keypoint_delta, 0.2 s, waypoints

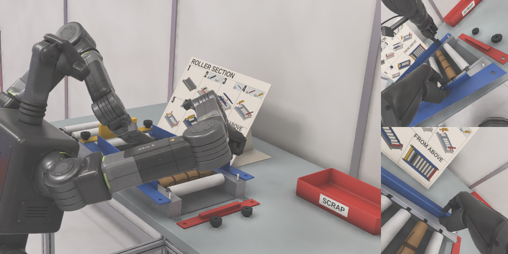R 146 698 1680, 0 100 0, 75 0 66, 0, tips 16 38 123, 17 55 124, 6 45 63, -10 42 56, -22 42 51. L -89 698 1570, 0 100 0, -83 0 -55, 0, tips 15 -38 124, 16 -56 125, 7 -46 63, -10 -43 56, -22 -41 51. Base. Camera 1598, 2 33 94, 100 -6 0

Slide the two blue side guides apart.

R500500500497501497504501503t500497500i499503500r500500500l501499500 L500500500496500498504500503t500503500i499497500m500501501r499500500l500500500 B500500500
